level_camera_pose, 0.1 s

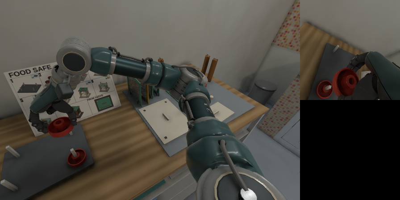R -269 332 275, 0 100 0, -96 0 -27, 60, tips 15 10 124, 24 84 125, 7 85 125, -10 43 56, -22 42 51. Base. Head -46 40. Camera 562, 0 65 76, 100 0 0
R433583319500600500404500473060t500500500i500500500m500500500r500500500l500500500 B500500500 E500500

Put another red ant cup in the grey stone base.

R433583319500600500404500473045t501527496i499486499m500486498 B511542501
